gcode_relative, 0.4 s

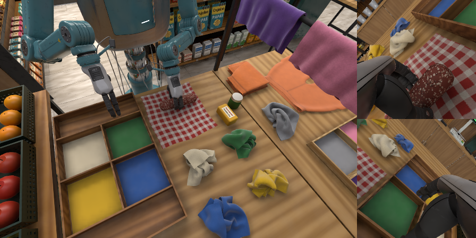R 467 -200 914, 0 0 -100, 100 0 0, 96, tips 15 -12 123, 21 106 124, 4 106 125. L 480 43 790, 0 0 -100, -100 1 0, 40, tips 15 -16 124, 21 -71 125, 4 -72 126. Base. Camera 891 -159 1379, -47 26 -85, 43 90 4

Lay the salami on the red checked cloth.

T2 G91 G1 X-0.4 Y-0.9 Z-9.8 A0.0 B0.0 C0.0 S25.8
